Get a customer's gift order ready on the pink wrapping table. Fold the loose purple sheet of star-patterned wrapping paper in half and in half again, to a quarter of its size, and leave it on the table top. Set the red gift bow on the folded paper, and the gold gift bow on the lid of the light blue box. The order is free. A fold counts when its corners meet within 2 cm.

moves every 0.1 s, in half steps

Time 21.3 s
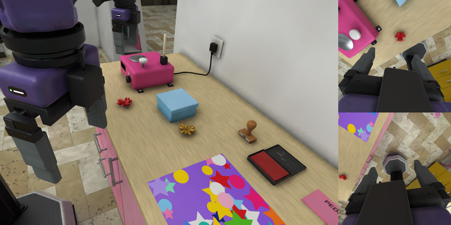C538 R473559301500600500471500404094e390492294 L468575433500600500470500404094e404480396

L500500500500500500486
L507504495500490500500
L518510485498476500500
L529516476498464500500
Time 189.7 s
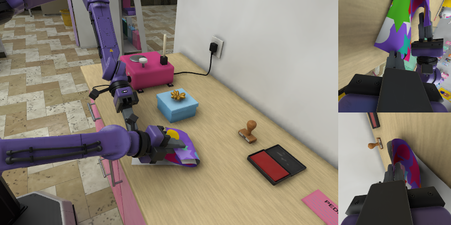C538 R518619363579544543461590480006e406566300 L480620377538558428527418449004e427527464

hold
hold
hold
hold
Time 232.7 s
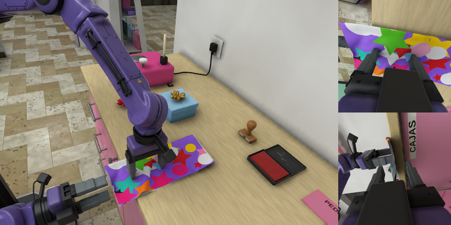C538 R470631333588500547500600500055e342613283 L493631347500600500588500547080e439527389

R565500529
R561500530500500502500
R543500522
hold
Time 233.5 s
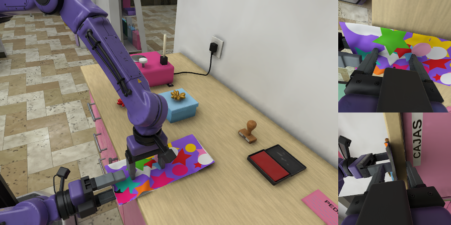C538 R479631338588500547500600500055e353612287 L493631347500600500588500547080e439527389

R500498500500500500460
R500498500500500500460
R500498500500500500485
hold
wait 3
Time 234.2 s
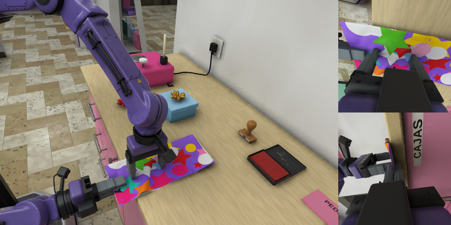C538 R479631338588500547500600500006e353612287 L493631347500600500588500547080e439527389

L500476500e488478489
L498452502500502498490e482454488
L492422517497512490490e469410494
L483412537494522483460e457380512
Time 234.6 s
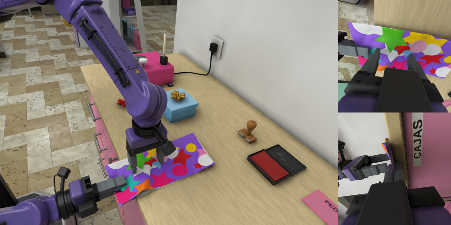C538 R479631338588500547500600500006e353612287 L493623348502600499590498544065e436521388

L471424565493532477460
L460446586492536475500
L451470598492538475500
R502496500498500502500 L446486602492538475500
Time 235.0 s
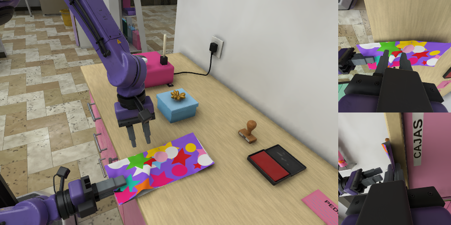C538 R479631338588500547500600500006e353612287 L487614362516598493595486526030e429502394

R506474503494500513500 L444494603492540475500
R511446507487500524500 L445496599492540473477
R511428509481502535500 L458498575492540473500
R508426503477502541500 L474500548492538473500
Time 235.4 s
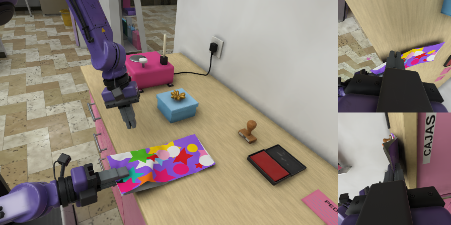C538 R481622340588514546488599494006e360606273 L479613376529594483596472506004e424491406

R506430497476502546500 L490502528492538473500
R507432495476502548500e626320406 L497502519492538473500
R508428499474500548500e611324444 L498502516492540473500
R508424503474500548500 L496500517492540473500
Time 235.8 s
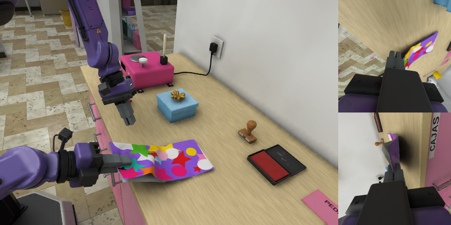C538 R483611339582540542464592482006e380579255 L478614379538588472590458487004e424490413

R507420507474498546500 L497500519490540473500
R509416509476500546500 L494500517490540471500e511512553
R507414509476500546500 L494500517490540471500
R505412509476500546500 L494500517492540471500
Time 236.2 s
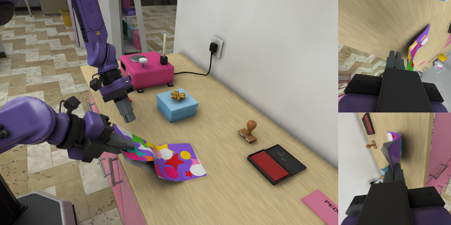C538 R484598340569564534443577470006e393555255 L477614382543580459577443471004e426492422

R503408508478500545500 L494500517492540473500
R499406508478498545500e540400557 L494500517492540473500
R497402508478500543500e533408562 L494500517490540473500
R495402507478498543500 L492500517490540471500
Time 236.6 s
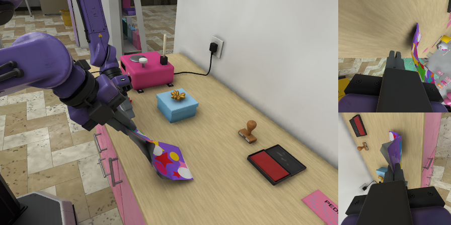C538 R484583341551583525427556462006e400537263 L476614385544571445559431458004e428496434

R493404505478500543500 L492500517490540471500
R490408503478500545500 L492498517492540471500
R486414502478500545500 L492498515492540473500
R482420502476500544500 L490500516492538475500
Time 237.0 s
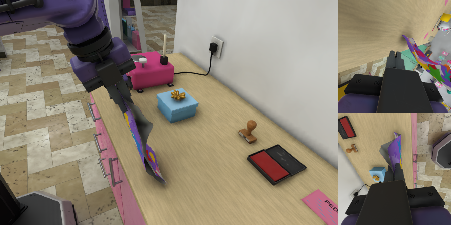C538 R483568341528595514416532456006e404524277 L475614387541561433537421451004e427503447

R482428500476500544500 L491500511493528481500
R480434501477500541500
R486454502484500530500
R490472501
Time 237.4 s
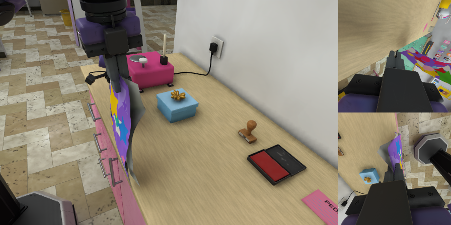C538 R480559342508600503412508453006e405516295 L474614389539557428527418450004e427506452

hold
hold
hold
hold
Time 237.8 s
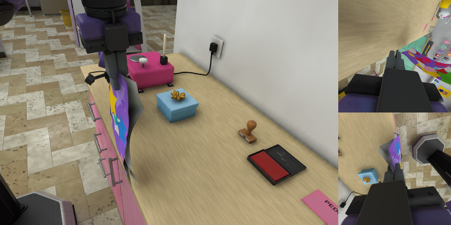C538 R480558342507600502412507453006e405516298 L474614389539557428527418450004e427506452

hold
hold
hold
hold
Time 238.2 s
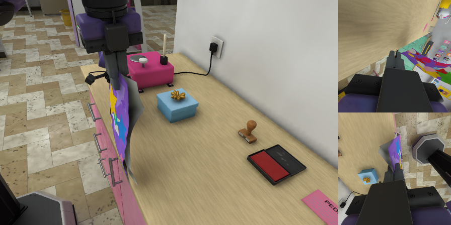C538 R480558342507600502412507453006e405516298 L474614389539557428527418450004e427506452

hold
R500500500502520500500
R500500500504544501500
R500500500506578501500
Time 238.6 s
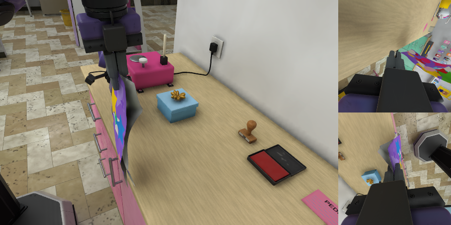C538 R480558342507600502407507465006e405516298 L474614389539557428527418450004e427506452

R500500498506602503500
R500500500508620503500
R500500500508628503500 L500500500
R500500500508632503500
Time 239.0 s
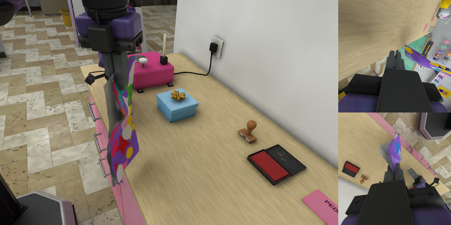C538 R480558342506600502404505529006e405516298 L474614389539557428527418450004e427506452

R500500500508634503500
R500498500508638503500
R500498500508640501500
R498500500508642503500
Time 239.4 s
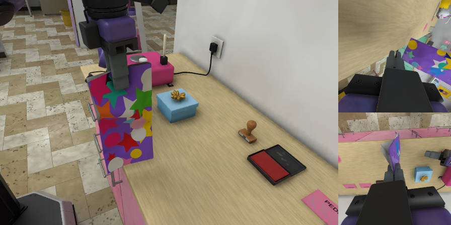C538 R480558342507600502450502587006e405517298 L474614389539557428527418450004e427506452

R498500500510640503500
R500500498510640503500
R500500498510638503500
R500500498508634503500
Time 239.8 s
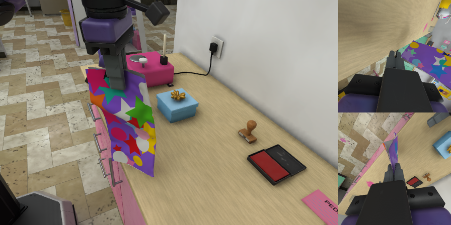C538 R480558342507600502525496597006e405517297 L474614389539557428527418450004e427506452

R500500500508628503500
R498500502506616503500
R500500500506602501500
R500500500504578501500
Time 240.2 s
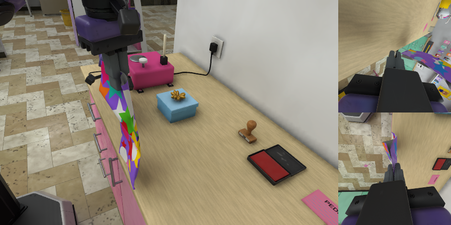C538 R480558342507600502578493563006e406518297 L474614389539557428527418450004e427506452

R500500498504556501500
hold
R498500500502516500500
hold
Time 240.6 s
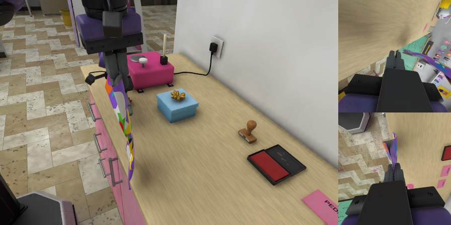C538 R480558342507600502588493547006e406519297 L474614389539557428527418450004e427506452

R500498500500502500500
hold
hold
hold
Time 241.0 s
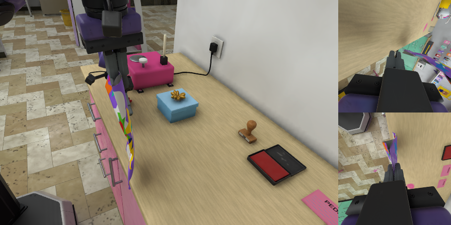C538 R480558342507600502588493547006e406518297 L474614389539557428527418450004e427506452

hold
hold
R498500500
hold
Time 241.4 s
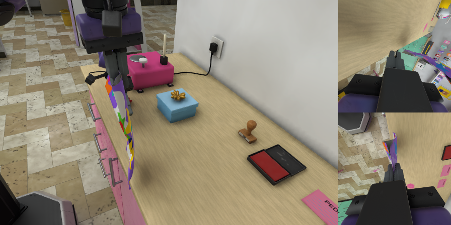C538 R480558342507600502588493547006e406518297 L474614389539557428527418450004e427506452

hold
hold
hold
hold
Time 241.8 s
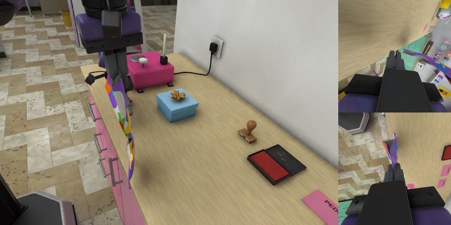C538 R480558342507600502588493547006e406518297 L474614389539557428527418450004e427506452

hold
hold
hold
hold
